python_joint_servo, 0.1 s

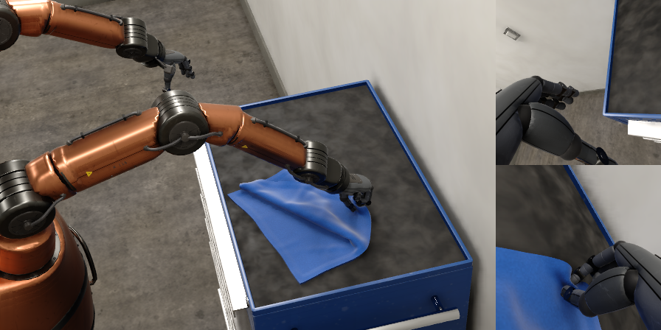R joints 31 59 -22 61 36 12 -40, 557 -584 972, 1 -2 -100, 85 -53 2, 0, tips 14 33 102, 14 48 104, 6 37 53, -9 35 48. L joints -44 58 -22 79 -38 28 60, 585 -101 1135, 0 0 -100, -100 0 0, 81, tips 13 10 103, 18 -89 104, 3 -89 105, -11 -90 102. Torso joints 270. Camera -613 -1213 2238, 60 47 -65, 55 -83 -10
right.servo_j([0.535, 1.035, -0.379, 1.073, 0.629, 0.206, -0.700])
right.gripper.move(0.000)
right.move_thumb(0.014, 0.033, 0.102)
right.move_index(0.014, 0.048, 0.104)
right.move_middle(0.006, 0.037, 0.053)
right.move_ring(-0.009, 0.035, 0.048)
left.servo_j([-0.766, 1.005, -0.378, 1.378, -0.660, 0.491, 1.042])
left.gripper.move(0.081)
left.move_thumb(0.013, 0.010, 0.103)
left.move_index(0.018, -0.089, 0.104)
left.move_middle(0.003, -0.089, 0.105)
left.move_ring(-0.011, -0.090, 0.102)
torso.move(0.270)

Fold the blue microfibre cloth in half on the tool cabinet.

right.servo_j([0.541, 1.030, -0.365, 1.094, 0.628, 0.193, -0.711])
right.move_thumb(0.014, 0.042, 0.099)
right.move_index(0.015, 0.037, 0.099)
right.move_middle(0.006, 0.038, 0.053)
right.move_ring(-0.009, 0.036, 0.047)
left.servo_j([-0.765, 1.006, -0.377, 1.374, -0.659, 0.494, 1.041])
